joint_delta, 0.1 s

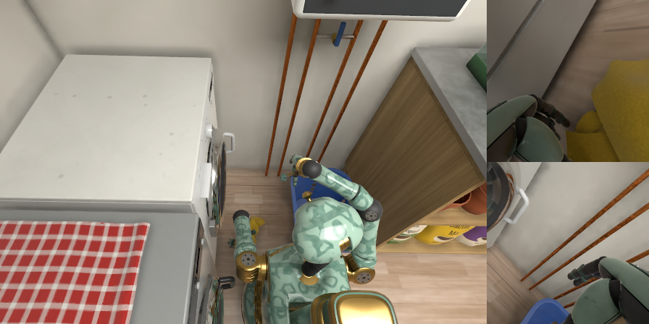R joints 148 2 75 68 114 86 -118, 394 17 616, 0 0 -100, 100 0 0, 81, tips 13 -10 103, 18 89 104, 3 90 105. L joints 70 7 8 87 44 38 20, 272 229 34, -8 -22 -97, -34 -91 24, 37, tips 12 -5 105, 13 -73 105, 5 -36 63. Torso joints 98. Camera -115 217 1439, 56 -1 -83, 1 -100 2

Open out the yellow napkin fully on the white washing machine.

L498499500497502499499499t500499500i500502500m500500500
